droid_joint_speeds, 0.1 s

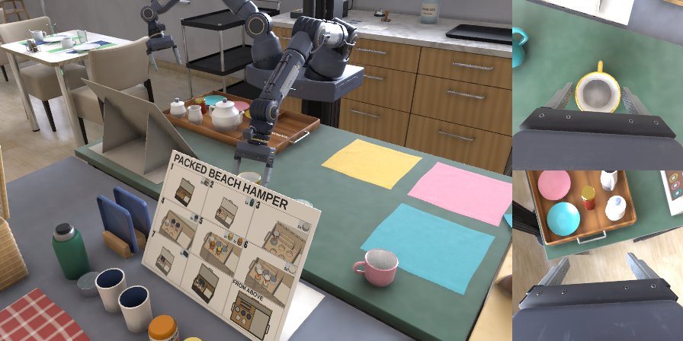R joints 61 29 21 85 -4 68 -121, 385 -472 184, 7 43 -90, 98 -18 0, 109. L joints 6 73 -13 48 -17 27 13, 754 305 39, 49 10 -86, 19 -98 0, 91. Torso joints 574. Base. Camera 1545 1008 711, -66 -56 -51, -63 77 -3

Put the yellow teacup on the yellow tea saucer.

[0.00, 0.00, 0.00, 0.00, 0.00, 0.00, 0.00, 0.01, -0.01, 0.00, -0.01, -0.01, 0.00, 0.01, 0.02, 0.54, 0.000, 0.000, 0.000, 0.00]
